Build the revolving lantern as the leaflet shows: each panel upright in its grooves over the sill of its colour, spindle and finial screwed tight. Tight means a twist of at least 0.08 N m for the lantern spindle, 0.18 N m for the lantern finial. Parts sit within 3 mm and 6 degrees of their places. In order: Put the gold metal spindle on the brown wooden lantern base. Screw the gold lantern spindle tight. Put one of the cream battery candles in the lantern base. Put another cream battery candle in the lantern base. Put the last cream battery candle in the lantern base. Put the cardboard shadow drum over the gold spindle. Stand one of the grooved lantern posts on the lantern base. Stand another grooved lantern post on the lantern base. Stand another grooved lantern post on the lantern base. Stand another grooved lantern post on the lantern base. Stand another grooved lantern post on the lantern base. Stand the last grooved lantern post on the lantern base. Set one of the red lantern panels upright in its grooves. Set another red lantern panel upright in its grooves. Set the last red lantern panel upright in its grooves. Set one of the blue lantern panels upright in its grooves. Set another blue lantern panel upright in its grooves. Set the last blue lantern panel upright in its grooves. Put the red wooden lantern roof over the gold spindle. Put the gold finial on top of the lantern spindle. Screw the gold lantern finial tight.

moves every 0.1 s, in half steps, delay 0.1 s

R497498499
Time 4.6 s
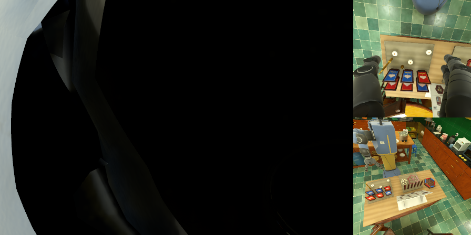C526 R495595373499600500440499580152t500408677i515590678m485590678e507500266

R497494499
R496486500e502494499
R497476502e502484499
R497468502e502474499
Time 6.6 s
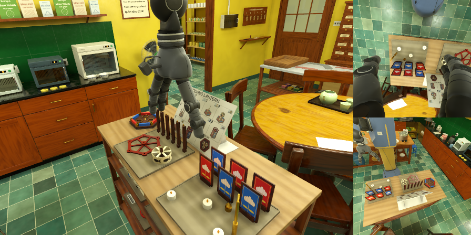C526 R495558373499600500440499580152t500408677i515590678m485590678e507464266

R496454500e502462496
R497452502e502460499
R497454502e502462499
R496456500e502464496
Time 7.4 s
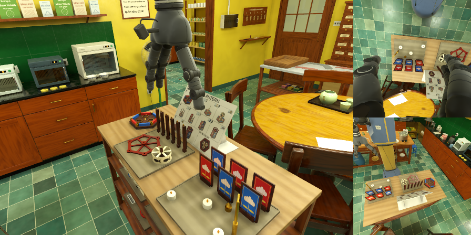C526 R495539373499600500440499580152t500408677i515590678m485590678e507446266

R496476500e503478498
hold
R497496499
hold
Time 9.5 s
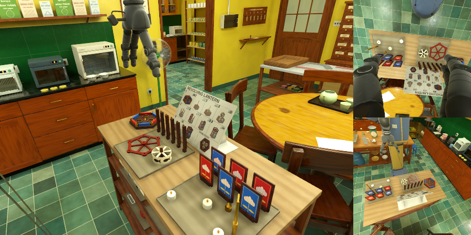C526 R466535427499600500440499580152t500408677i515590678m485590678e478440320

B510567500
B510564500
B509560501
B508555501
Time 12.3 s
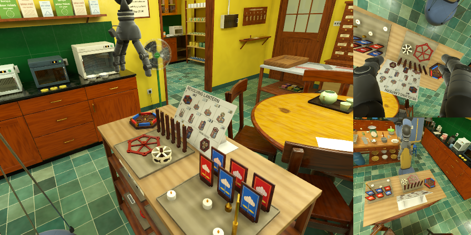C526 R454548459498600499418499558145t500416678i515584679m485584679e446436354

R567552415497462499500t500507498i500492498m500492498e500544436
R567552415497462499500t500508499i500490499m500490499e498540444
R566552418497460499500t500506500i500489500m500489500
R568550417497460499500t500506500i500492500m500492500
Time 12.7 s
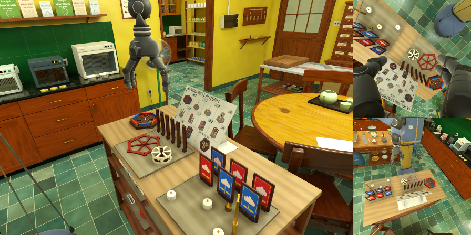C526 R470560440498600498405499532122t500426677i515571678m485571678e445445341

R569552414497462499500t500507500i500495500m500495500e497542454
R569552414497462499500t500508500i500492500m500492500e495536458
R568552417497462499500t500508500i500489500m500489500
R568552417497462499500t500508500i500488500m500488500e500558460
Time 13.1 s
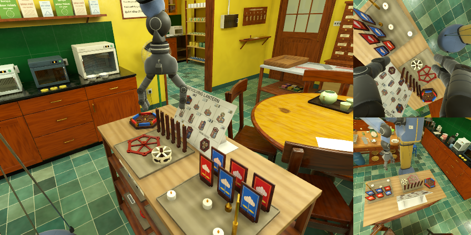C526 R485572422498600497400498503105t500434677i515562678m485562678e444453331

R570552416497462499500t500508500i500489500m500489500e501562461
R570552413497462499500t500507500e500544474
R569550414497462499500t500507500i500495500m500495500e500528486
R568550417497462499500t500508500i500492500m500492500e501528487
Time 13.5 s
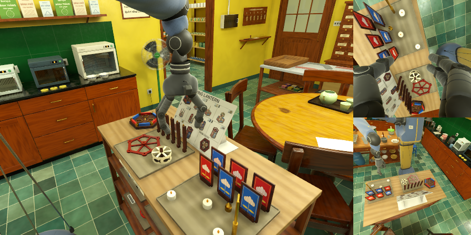C526 R501584404498600495403496475083t500444677i515549678m485549678e444463323

R568550417497460499500t500511500i500489500m500489500e504524495
R568550417497462499500t500511500i500488500m500488500e507528500
R567548419497464499500t500512500i500489500m500489500e509542499
R564548422497464499500t500512500i500494500m500494500e511544502
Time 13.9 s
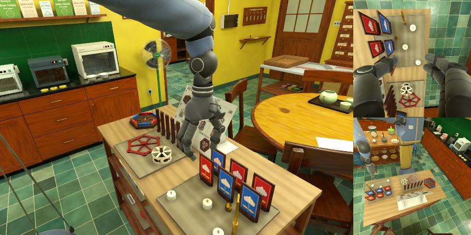C526 R516596386498600494415495448061t500455677i515539678m485539678e444468321

R562546425497466499500t500512500i500495500m500495500e512550504
R558540430497468499500t500507500i500495500m500495500e512556504
R543532444500474500500t500506500i500495500m500495500e512558504
R530520465500482500500t500505500i500495500m500495500e507544503
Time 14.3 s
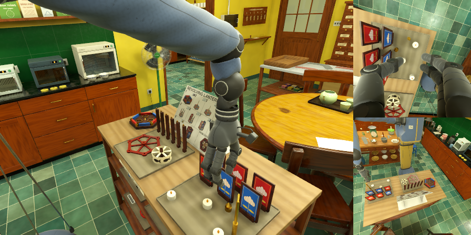C526 R530606369498600492431493428040t500468677i515531678m485531678e446478321

R514508481499492498500t500504499i500498500m500498500e507528507
Rt500508498i500494499m500494499
Rt500501500i500498500m500498500
R495496503499500498500i500499500m500499500
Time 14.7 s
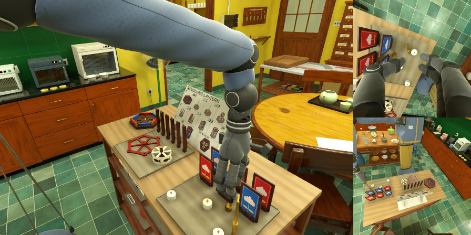C526 R535610364499600492437493423032t500473676i515527678m485527678e447483320

R498498501t500497501
R506512501e512518519
R512530504t500501500i500499500m500499500e518532529
R510550505t500503499e518540529
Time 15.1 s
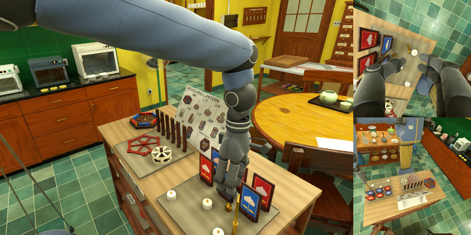C526 R536611364499600492437493423029t500473677i515525678m485525678e447484321

R507564503499498498500t500502500
R500570500t500502500i500499500m500499500e514546522
R497568502t500506498i500495499m500495499e512554519
R494558499t500502500i500496500m500496500e511546517
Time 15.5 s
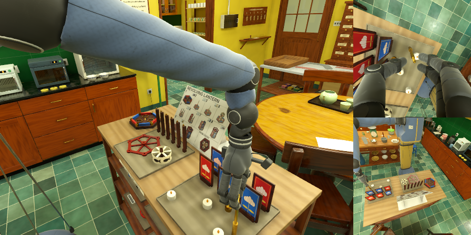C526 R538624365499600491438492422026t500476676i515524678m485524678e450492326

R496546500t500504499i500497499m500497499e513530520
R496526500t500499501i500500501m500500501
R496508500t500503501i500497501m500497501
hold
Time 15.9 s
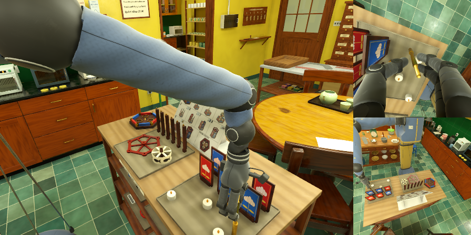C526 R538635365499600491437492422018t500479676i515520677m485520677e451498328

Rt500504500i500495500m500495500
R498496501t500505500i500494500m500494500
Rt500505500i500494500m500494500
Rt500504500i500495500m500495500
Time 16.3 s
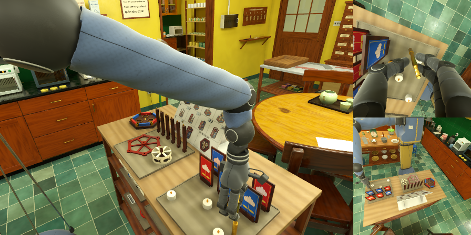C526 R538636365500600491437493422012t500482676i515517678m485517678e451498328

Rt500505500i500494500m500494500
Rt500505500i500498500m500494500
Rt500503499i500497499m500498499
Rt500509495i500490495m500494496
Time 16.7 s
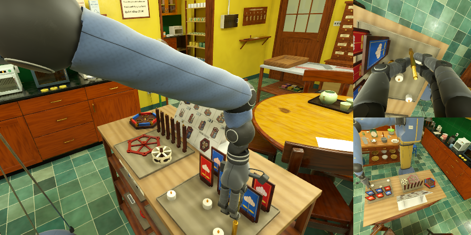C526 R538636365500600491437493422001t500487677i515512679m485510678e451498328

Rt500516491i500484492m500489494
Rt500518490i500482492m500488494
Rt500517491i500482492m500490496
Rt500513494i500485494m500495498
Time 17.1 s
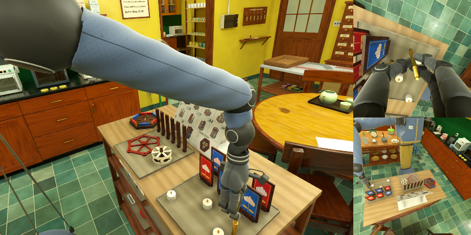C526 R538636365500600491437493422000t500490675i515512678m485502675e451498328

Rt500507497i500489496m500500501
R496486500t500505498i500491497m500502501
R496476500
R496470500i500490496
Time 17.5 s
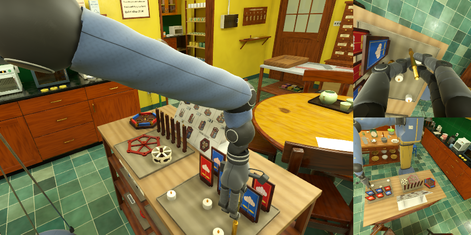C526 R538635365500600491437493422000t500490675i515512678m485503675e451498327

R496468500
R496476500t500509496i500488495m500498499
Rt500511495i500486494m500496498
Rt500513494i500485493m500494497
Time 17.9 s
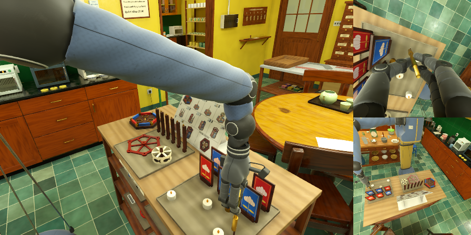C526 R538630365500600491437493422000t500490676i515512678m485504675e450496326

Rt500515493i500483493m500493497
Rt500516492i500481492m500492497
Rt500517491i500481491m500492496
Ri500480491
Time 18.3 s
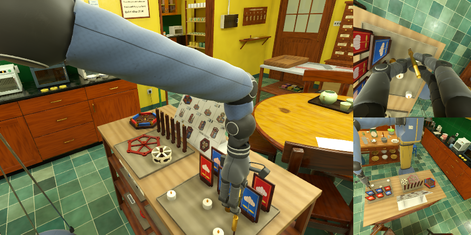C526 R538630365500600491437493422000t500491675i515512678m485502675e450496326

R494490502
hold
hold
hold
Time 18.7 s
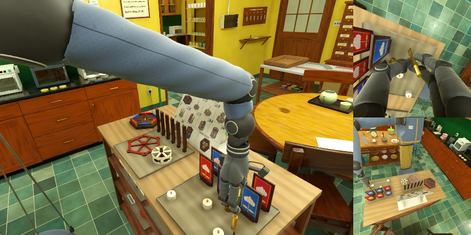C526 R537630365500600491437493422000t500491675i515511678m485501674e450496325

R487490520500494500500
R475484542503488501500
R461476572503480501500
R452472592503472501500
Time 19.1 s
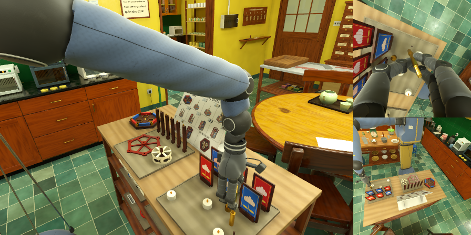C526 R536629368500600491440493420000t500491675i515511678m485501674e450495325

R446466610503468501500e512482526
R442466615501466502500e515478535
R441466616501466502500
R440468614504466502500
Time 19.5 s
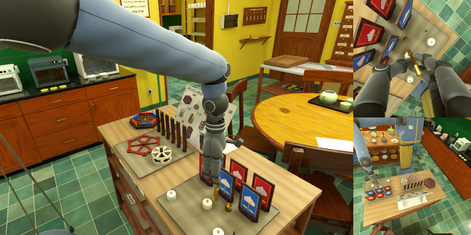C526 R525623391502600493460495408000t500491675i515511678m485501674e451491328

R441466613504466502500
R441466613503464501500e519484549
R442466617503464501500e521480560
R442466615503466501500e520480561
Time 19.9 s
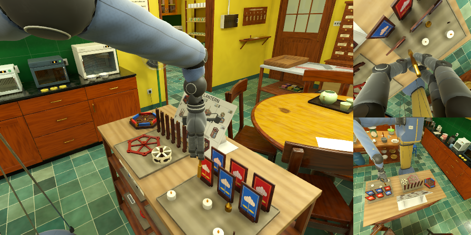C526 R512616415503600495485496401000t500491675i515511678m485501674e454487336

R440466614503466501500e519488564
R441464613503466501500t500516492i500479490e518486566
R441468613503466501500e518486574
R441466616503466501500e516480577
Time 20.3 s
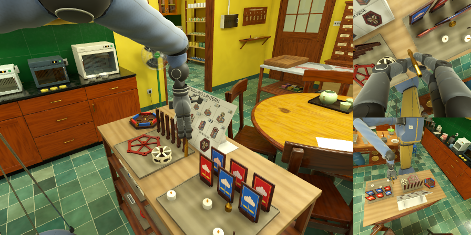C526 R500610439504600497511497401000t500491675i515511678m485501674e458483349

R441466616502466499500
R441466616502466499500
R441466613502466499500
R441466613502466499500e506480588
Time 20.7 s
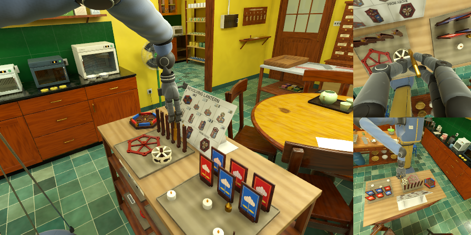C526 R488604464505600499535498407000t500491675i515511678m485501674e461478366

R440466614502466499500e503478595
R441466616502466499500e501482594
R441468616502464499500e497486596
R441470613501464497500e493484597
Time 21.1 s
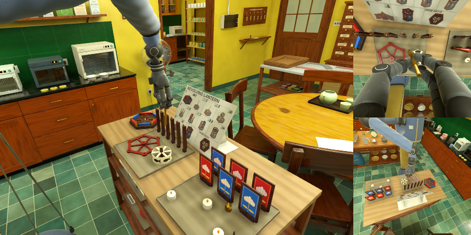C526 R477598485506600501555498417000t500491675i515511678m485501674e462473386

R441472616502466496500e488482600
R441474616502466496500
R438480615501466497500
R438484615501466497500
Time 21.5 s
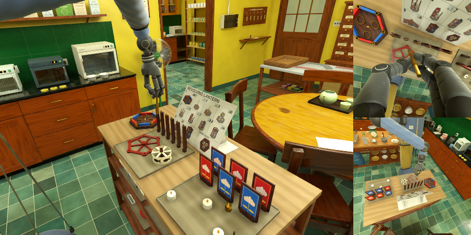C526 R464593513508600504577497436000t500491675i515511678m485501674e459468408

R439490617502464496500
R440494618502464496500
R439504617500466496500e462506612
R440514614500466496500e456508613
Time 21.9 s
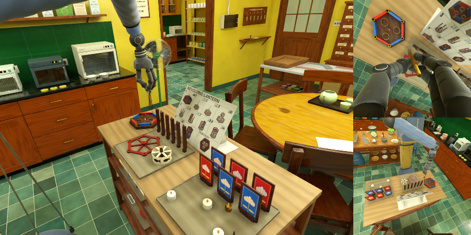C526 R453591535508599506589495456000t500491675i515511678m485501674e453467431

R442532610501466494500
R445550604501468494500
R453572587502474496500t500515493i500479489
R463592569502480496500
